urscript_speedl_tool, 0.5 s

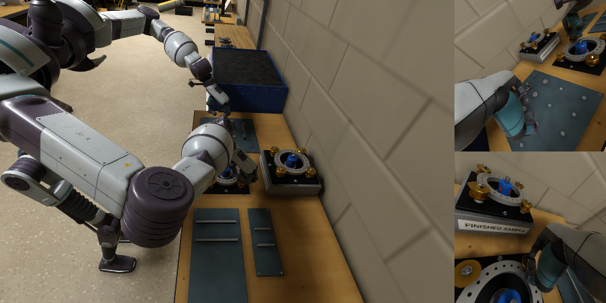R 120 704 612, -1 100 0, 84 0 -54, 2, tips 23 42 133, 27 71 135, 9 56 79. L 8 650 1002, 0 100 0, -93 0 38, 9, tips 24 -37 133, 27 -79 135, 8 -54 93. Base. Camera 1554, 6 66 75, 100 -8 0

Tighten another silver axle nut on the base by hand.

speedl(in_tool([0.007, 0.006, 0.001, 0.02, -0.01, -1.83]), a=5) # right
rq_move(242) # right
set_thumb([0.002, -0.004, 0.000]) # right
set_index([-0.002, 0.008, 0.000]) # right
set_middle([0.000, -0.004, 0.018]) # right
speedl(in_tool([0.000, 0.000, 0.000, 0.00, 0.00, 0.00]), a=5) # left
rq_move(236) # left
set_thumb([0.000, 0.000, 0.000]) # left
set_index([0.000, 0.000, 0.000]) # left
set_middle([0.000, 0.000, 0.000]) # left
set_base([0.000, 0.000, 0.000])
